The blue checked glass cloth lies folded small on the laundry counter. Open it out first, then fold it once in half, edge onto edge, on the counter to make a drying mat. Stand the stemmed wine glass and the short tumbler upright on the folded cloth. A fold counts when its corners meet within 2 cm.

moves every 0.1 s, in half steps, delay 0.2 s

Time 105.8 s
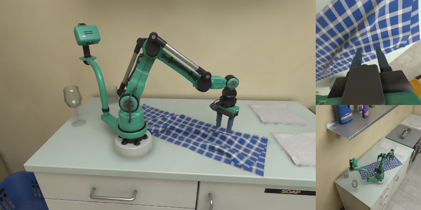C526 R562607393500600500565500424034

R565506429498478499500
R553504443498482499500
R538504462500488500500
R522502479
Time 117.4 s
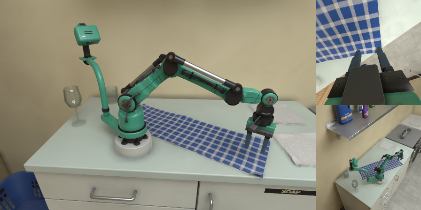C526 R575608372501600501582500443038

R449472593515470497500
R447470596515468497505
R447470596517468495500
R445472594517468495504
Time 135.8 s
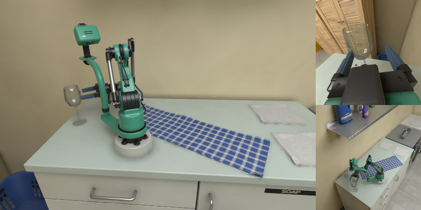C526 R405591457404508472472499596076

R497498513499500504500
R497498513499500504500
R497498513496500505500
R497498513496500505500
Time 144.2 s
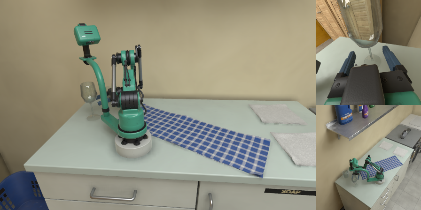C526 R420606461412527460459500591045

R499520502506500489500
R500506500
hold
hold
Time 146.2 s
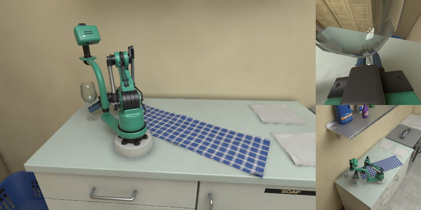C526 R410614456416539462459500591007

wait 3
R503488502
R508476503
R509470505
R508472503
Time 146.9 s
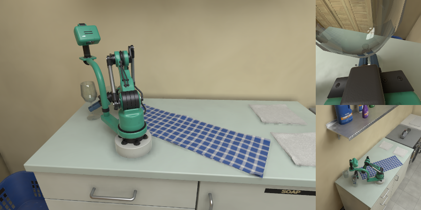C526 R411611457416540462459500591007

R506482502
hold
R500498500
hold
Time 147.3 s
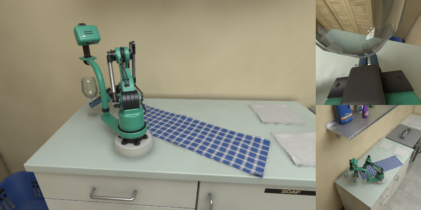C526 R412608457416539462459500591007

R503500502500502500500
R518500512500508500500
R537498524500514500500
R558496536500522500500
R572496545500526500500
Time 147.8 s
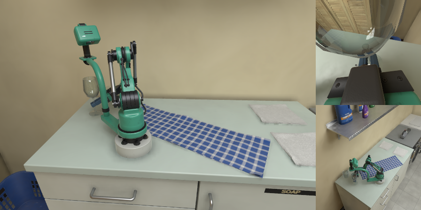C526 R416608460414539467464500593007

R578498550500530500500
R578498547500530500500
R580498544500530500500
R584496539500530500500
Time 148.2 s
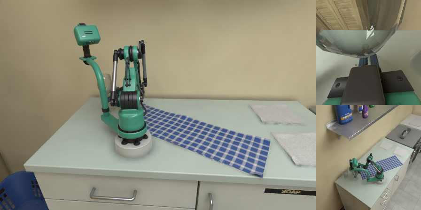C526 R432607469409539485483500599007

R585496532500530500500
R588498527500532500500
R588498521500532500500
R590498518500532500500
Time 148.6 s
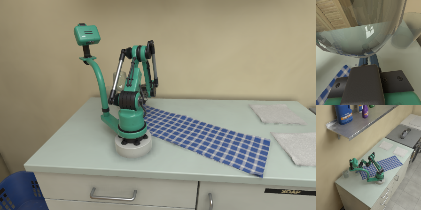C526 R450606476408539505506500600007

R593498515498534499500
R592498510500534497500
R594498501501534498500
R593498495500532500500
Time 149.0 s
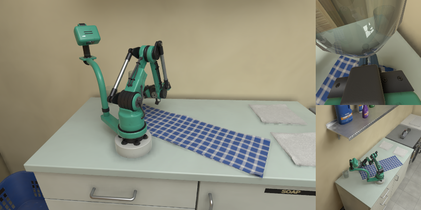C526 R469606478412539527530500595007

R593498490500532500500
R589498484500532500500
R589498479500534500500
R587500475500534500500
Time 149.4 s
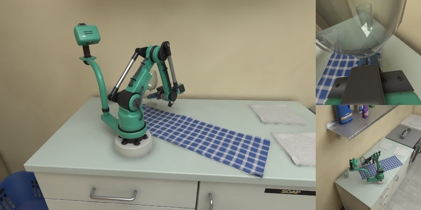C526 R491605475423539550554500584007

R586500469500532500500
R586500463500534500500
R582500458498534499500
R577500454498532499500
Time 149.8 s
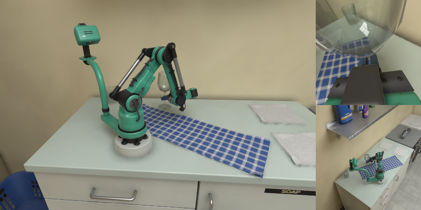C526 R507605469435539565571500571007

R576500446500534500500
R570500444500534500500
R570500438500534500500
R565500437500532500500
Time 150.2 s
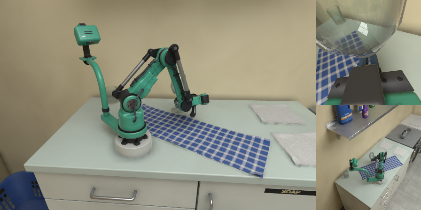C526 R525605456455539581587500548007

R561502436500532500500
R557502435498530499500
R550502435498530499500
R545502431500530500500
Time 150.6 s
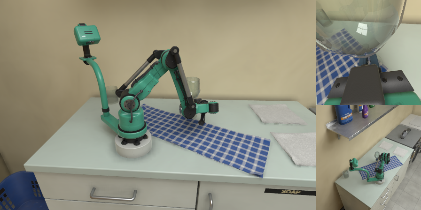C526 R536606443472539588595500530007

R542504428500530500500
R539504429500528500500
R529508444500522500500
R520514462500516500500
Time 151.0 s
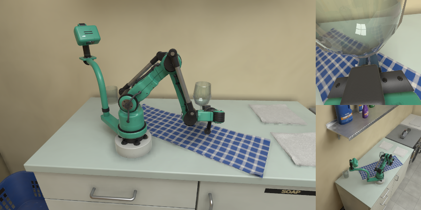C526 R545606426494539592600500507007

R512522482
R505528494
R501526498
R500518500
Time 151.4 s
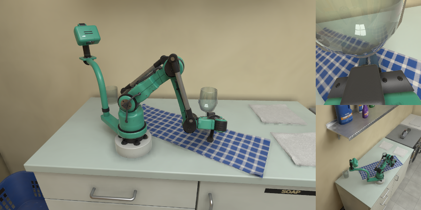C526 R547611423498539592600500502007

hold
R500502500
hold
hold
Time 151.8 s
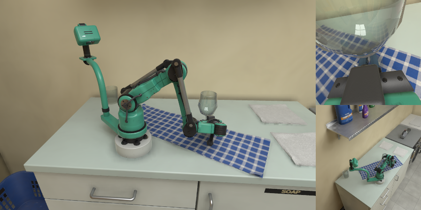C526 R547613423498539592600500502007

hold
R500502500500502500527
hold
R500500500500500500500
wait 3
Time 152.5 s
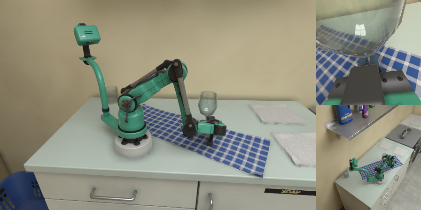C526 R547613423499539592600500501034

R501500496
R501498480
R501496460
R503492448
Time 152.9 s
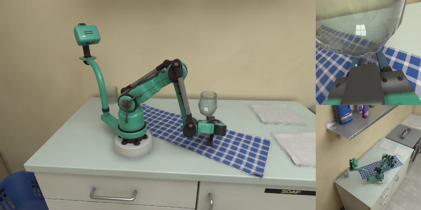C526 R547613422499539592600500502034

R502490446
R501482444497500500500
R501472447493498499500
R501448454486498499500
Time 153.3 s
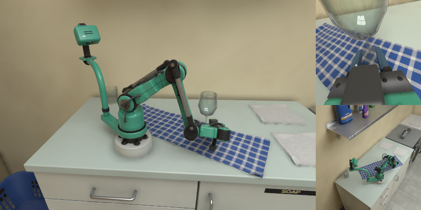C526 R547611411499539592600500501034

R501426463480496499500
R501412470476496498500
R500406474476496498500
R500404484474494497500
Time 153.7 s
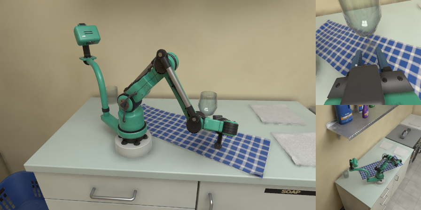C526 R547599402497550587600500504034

R500400497471492498500
R495404516470490496500
R490410535468488495500
R482434565475482496500
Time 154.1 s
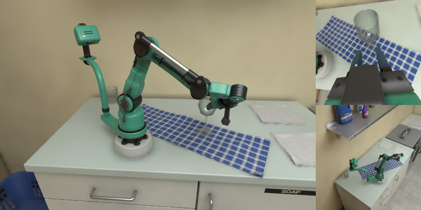C526 R547578399494566575600500508034

R476462588483478496500
R471482600488476496500
R467492602488476496500
R461498600488478496500
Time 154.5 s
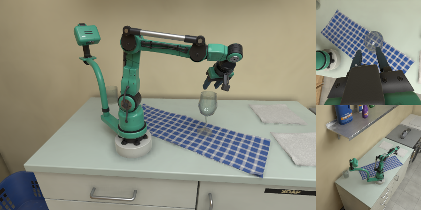C526 R543566414487579560597500522034

R453500601488476496500
R446502593494476498500
R438506591497474498500
R427508585498474499500
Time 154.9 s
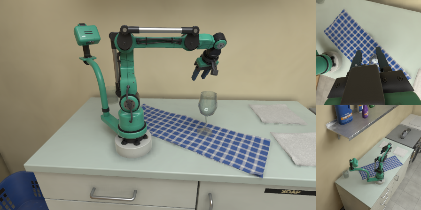C526 R533566437478584549591500541034

R421510580498474499500
R418512578498474499500
R417514572498476499500
R417514569498476499500
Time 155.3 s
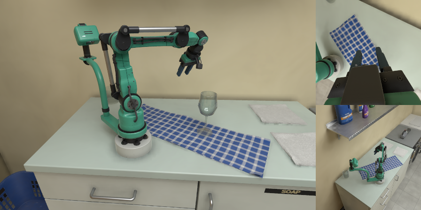C526 R520567453471585544583500555034

R412516568498474499500
R412518565498474499500
R409520563500474500500
R407522559500474500500
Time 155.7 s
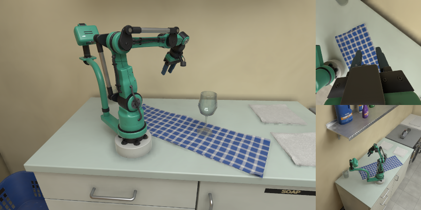C526 R502571467465587536572500570034

R406526553500474500500
R403528548499474502500
R403530545500474503500
R401532541502472501500
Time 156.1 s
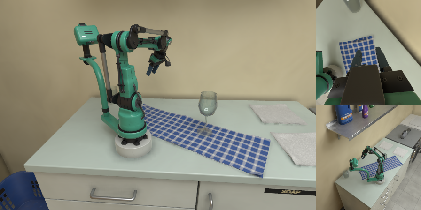C526 R483575480460587528557500582034

R400534538502472501500
R400536535502474501500
R404536531499476502503
R408538526499478502500
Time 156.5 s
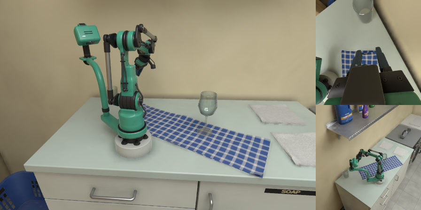C526 R460583489454587519538500592034

R414538521502482501500
R415538517502486501500
R418536514500486500500
R434530512500488500500
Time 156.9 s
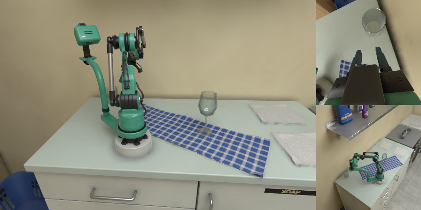C526 R443590494452587513526500597037

R451522507499492502500
R473512504
R490504503
hold
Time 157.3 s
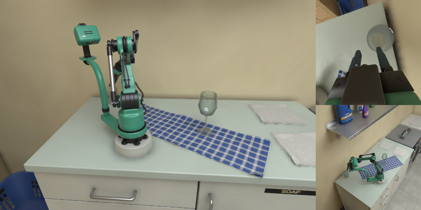C526 R431595496451587509519501598037

hold
R492518501
R485536503
R481544505
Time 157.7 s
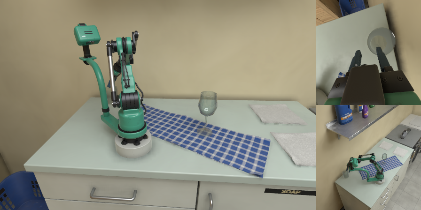C526 R429598496451587509519501598037

R479544504
R479540504
R482536503
R485532503
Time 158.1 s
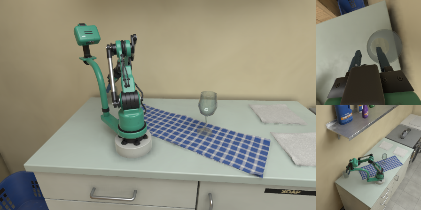C526 R425606497451587509519501598037

R486530502
R492518501
hold
hold
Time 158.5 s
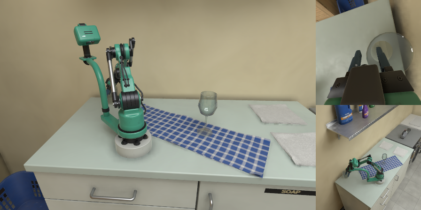C526 R423612498451587509519501598037

R500500500500500500463
hold
hold
hold
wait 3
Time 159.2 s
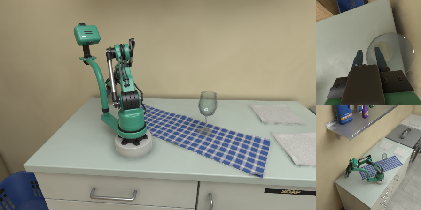C526 R423612498451587509519500598009

R500500500500500500500
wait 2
R504486495
R506470492
R506464489
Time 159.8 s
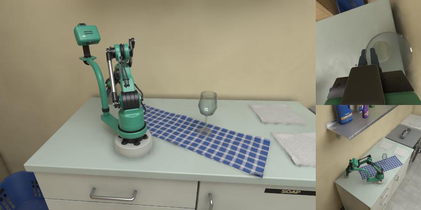C526 R423611497451587509519500598008

R505466491
R504476495
hold
hold
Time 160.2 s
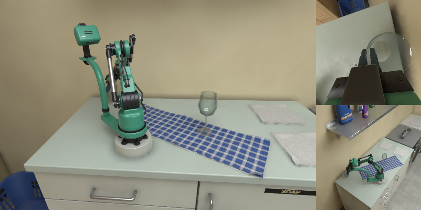C526 R424604496451587509519501598008

hold
R517498488
R537494473
R554492461501502498500
R565492454501504498500
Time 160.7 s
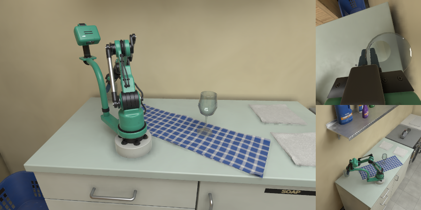C526 R426604494451587509519500598008

R571490449
R572490448500502500500
R571492449500504500500
R571492449
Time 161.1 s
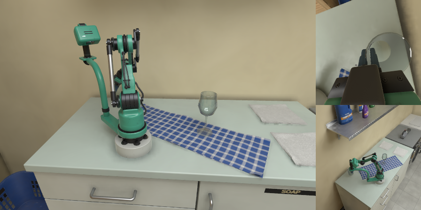C526 R441602482451587511521500598008

R572494448500502500500
R571498449500502500500
R574500449500504500500
R575502447
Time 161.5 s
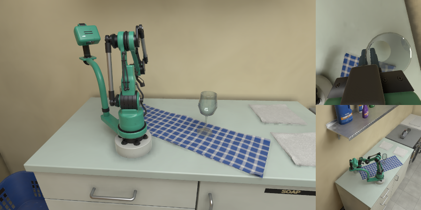C526 R456601471451587512524500597008

R572504448500502500500
R571506449500502500500
R570506451
R563508456501502498500
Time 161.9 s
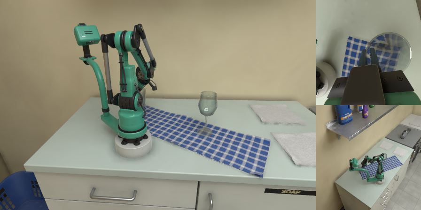C526 R469602461451586513526500597008

R547516466
R529524480
R515530491
R507530498
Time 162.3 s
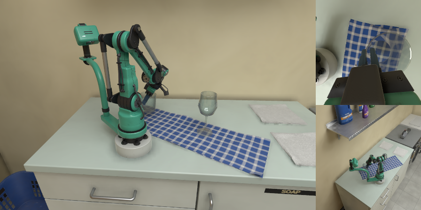C526 R481606452452587514527500596008

R503522500
R502514501
hold
R500502500
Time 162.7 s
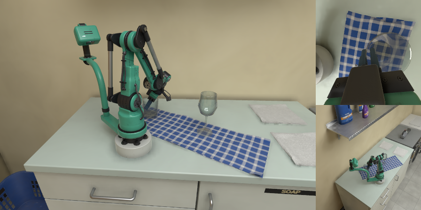C526 R482611452452587513527500596008

hold
hold
hold
hold
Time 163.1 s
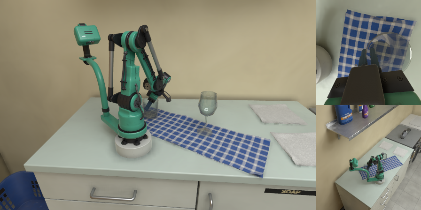C526 R482611452452587514527499596008

R500500500499500502524
hold
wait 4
R500496500
R507482498
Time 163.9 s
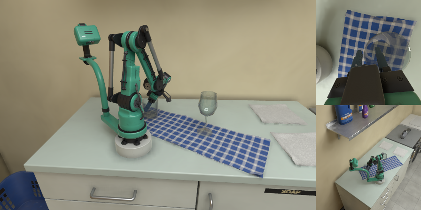C526 R482611452452587514527500596032

R514464496
R518452497
R518446499498502499500
R515442507500504497500
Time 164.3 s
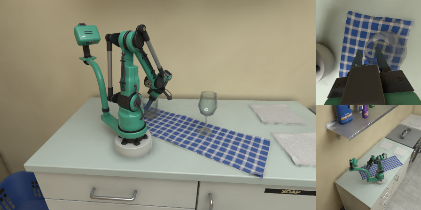C526 R484606451452587514527500596032

R508438519498508496500
R500432536496516492500
R493426548496520489500
R489426552497520488500
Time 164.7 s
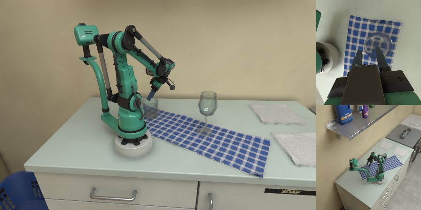C526 R487593454455588514531501595032

R490430551496520489500
R492444542496518492500
R495460529498512493500
R496480515
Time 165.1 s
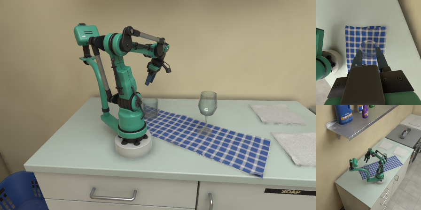C526 R485577465465592517545501589032

R498494506
R499500502
R500500500
R500500500500502500500
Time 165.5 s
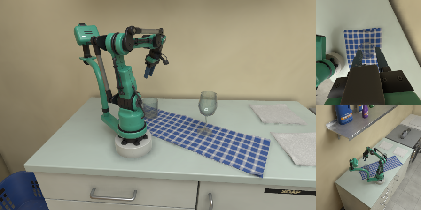C526 R484574467467593518547500588032

R500500500
hold
hold
hold
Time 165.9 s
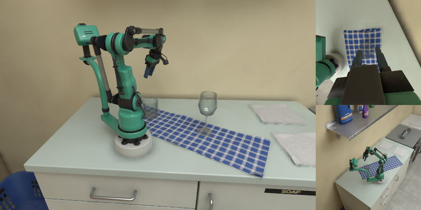C526 R484574467467593518548500588032

hold
hold
hold
hold
